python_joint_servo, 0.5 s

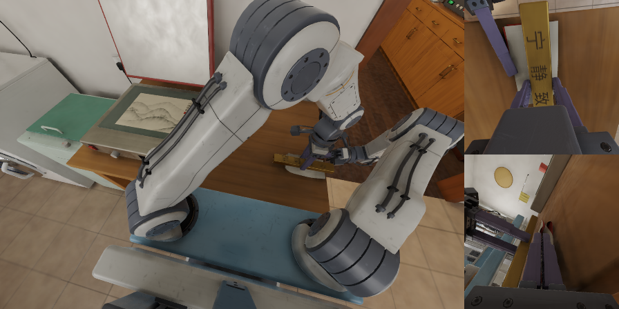R joints 33 75 82 45 106 84, 617 -210 802, -24 97 -1, 36 8 -93, 2. L joints -52 38 96 0 47 -38, 565 -183 829, 0 0 -100, -100 0 0, 35. Torso joints 608. Camera 228 15 1335, 52 12 -85, 22 -98 0
right.servo_j([0.584, 1.307, 1.432, 0.783, 1.853, 1.473])
right.gripper.move(0.002)
left.servo_j([-0.911, 0.657, 1.671, 0.005, 0.813, -0.660])
left.gripper.move(0.035)
torso.move(0.608)

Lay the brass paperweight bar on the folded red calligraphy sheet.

right.servo_j([0.584, 1.307, 1.433, 0.783, 1.852, 1.471])
right.gripper.move(0.000)
left.servo_j([-0.915, 0.680, 1.671, 0.005, 0.790, -0.657])
left.gripper.move(0.025)
